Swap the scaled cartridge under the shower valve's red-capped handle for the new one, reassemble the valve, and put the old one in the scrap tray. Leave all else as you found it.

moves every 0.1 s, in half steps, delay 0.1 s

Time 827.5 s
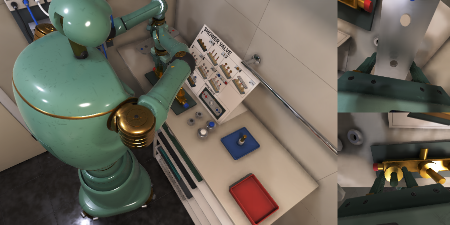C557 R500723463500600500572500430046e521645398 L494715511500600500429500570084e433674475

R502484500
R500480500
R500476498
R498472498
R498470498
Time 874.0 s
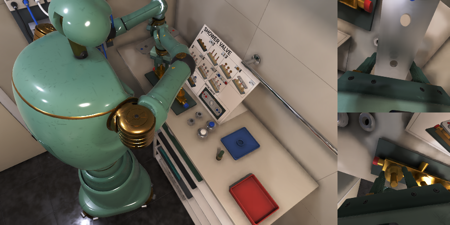C557 R500723464500600500594500465046e521647398 L494715511500600500429500570084e433674475

R498504498
R498504498
hold
R500502498
R500504498
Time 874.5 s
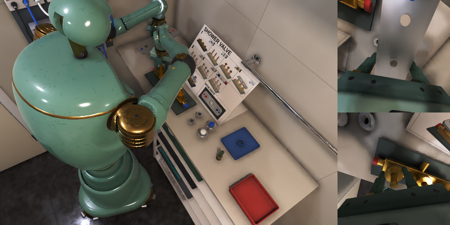C557 R500724464500600500594500465046e521647398 L494715511500600500429500570084e433674475

R500506498
hold
hold
R498506498500508500500
R498506498500516500500
R498508498500526498500
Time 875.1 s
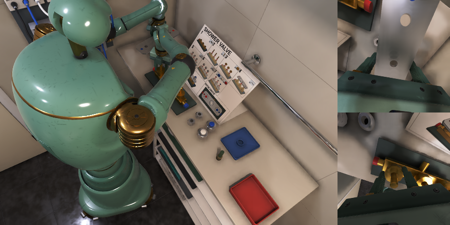C557 R500724464500600500593500463046e520647398 L494715511500600500429500570084e433674475

R498508498500536498500
R498508498500552500500
R498506498500568500500
R498506498500582500500
R498506498500590500500e500516496
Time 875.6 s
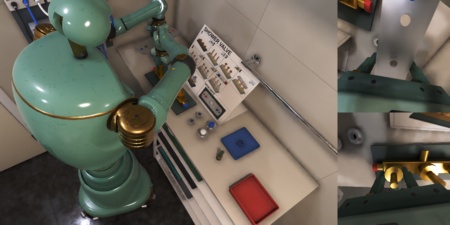C557 R500724464500600500563500422046e521648397 L494715511500600500429500570084e433674475

R498506498500594500500
R498506498500594500500
R496506500500594500500
R496506500500594500500
R496506500500594500500
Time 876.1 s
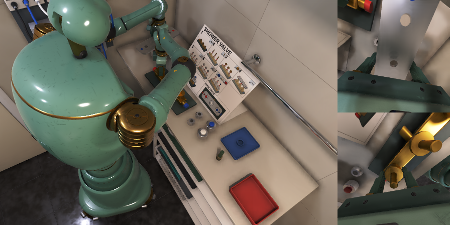C557 R500724463500600500488500401046e521650397 L494715511500600500429500570084e433673475

R498506502500594500500
R498506502500592500500
R498506502500594500500
R498506504500594500500e498520500
R498506504500594500500
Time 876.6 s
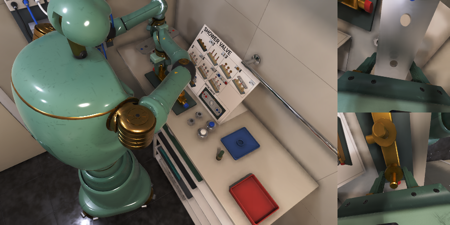C557 R500724463500600500410500456046e522653396 L494715511500600501429499570084e433674475

R500506504500594500500
R500506504500594500500
R500506504500594500500
R500506504500594500500
R500506504500594500500
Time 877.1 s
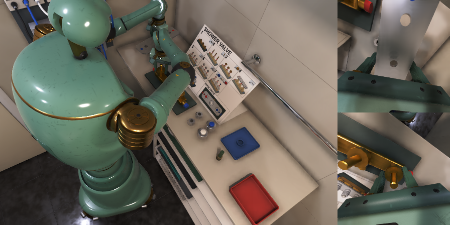C557 R500724463500600499406500534046e522656396 L494715511500600501429499570084e433674475

R500506504502594500500
R502506504502594500500
R502506502500592500500e494522496
R502506502500594500500
R502506502500594498500
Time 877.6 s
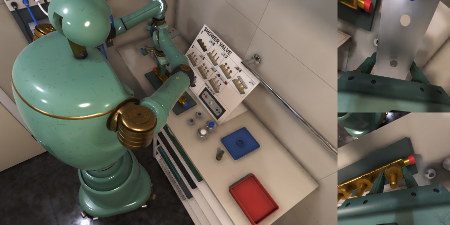C557 R500724463499600500476500597046e521660395 L494715511500600500429500570084e433674475

R502506502500594498500
R504504502500594500500
R504504500500586500500e500506498
R504504500500576498500
R502504500500562498500e500496502
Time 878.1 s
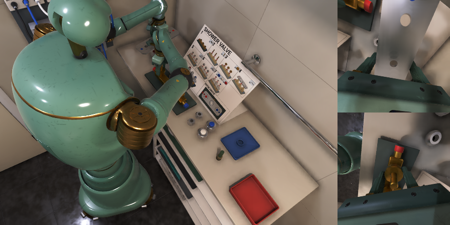C557 R500724463500600500557500582046e520662394 L494715511500600500429500570084e433674475

R502504500500544500500
R502504498500522500500
hold
R502504498500502500500
hold
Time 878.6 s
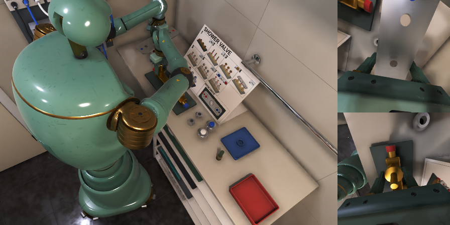C557 R500724463500600500577500564046e521662395 L494715511500600500429500570084e433674475

R502504498500502500515
hold
hold
hold
R498498500500498500500
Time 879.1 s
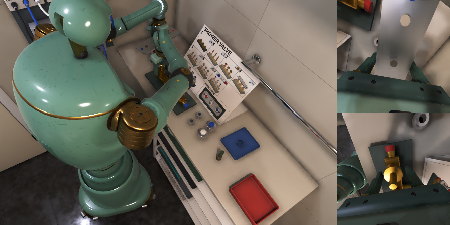C557 R500725463500600500577500563061e521662394 L494715511500600500429500570084e433674475

R498498500500488500500
R500496500500476500500
R500496500500468498500
R500498498500460500500
R498498498500444500500
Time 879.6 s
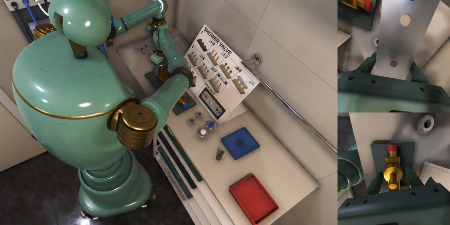C557 R500724464500600500563500578061e521660395 L494715511500600500429500570084e433674475

R500498498500428500500
R498498500500414500500
R498498500500406500500
R498500498500402500500
R500498498500400500500
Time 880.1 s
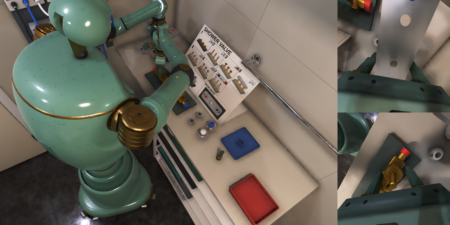C557 R500724464500600500490500599061e521657396 L494715511500600500429500570084e433674475

R500498500500402500500
R500500500500402500500
R500500498500402502500
R498498498500402502500
R498498498500402500500
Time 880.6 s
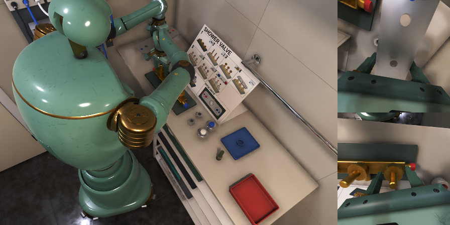C557 R500725463500600499413500549061e521653396 L494715511500600500429500570084e433674475

R498498500500400500500
R498498498500402500500
R500498498500402500500
R500498498500400500500
R500498498500400500500
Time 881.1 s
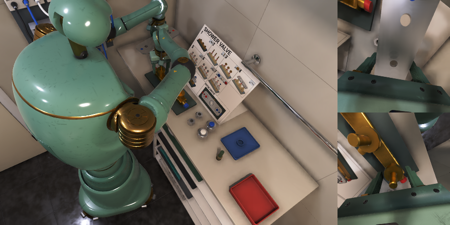C557 R500724463500600499410500457061e521650397 L494715511500600500429500570084e433674475

R500498500500402500500
R500498500500402500500
R498498500500402502500e500500500
R498498498500402500500
R500500498500400500500
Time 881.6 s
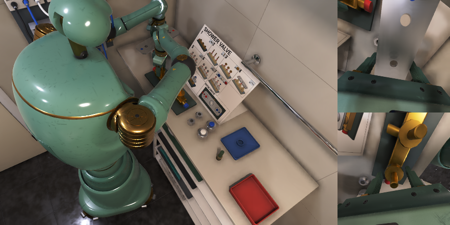C557 R500724464500600500474500404061e521649397 L494715511500600500429500570084e433674475

R500500498500400500500
R500498500500402500500
R500498500500404500500
R498500498500410500500
R498500498498420500500
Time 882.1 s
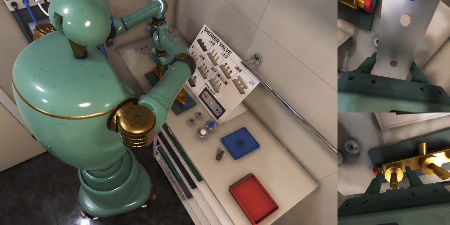C557 R500724464500600500564500423061e521647398 L494715511500600500429500570084e433674475

R498498500500438500500
R498498500500456500500
R500498498500478500500
R500498498500494500500
hold
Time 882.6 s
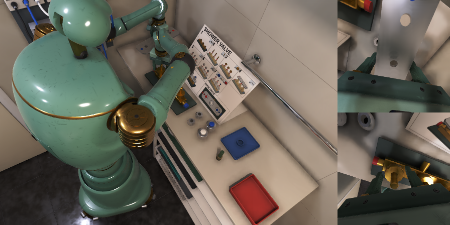C557 R500724463500600500594500465061e520646398 L494715511500600500429500570084e433674475

hold
R500498500500500500460
R500498500500500500460
R498500498500500500460
R498500498500500500490
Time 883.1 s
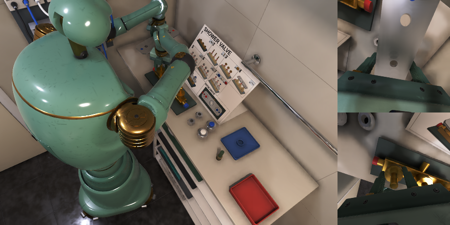C557 R500724463500600500594500465046e520646398 L494715511500600500429500570084e433674475

R498500498500502500490
R498502498500508500490
R498504498500516500500
R498504498500526500500
R498504498500536500500
R498504498500552498500
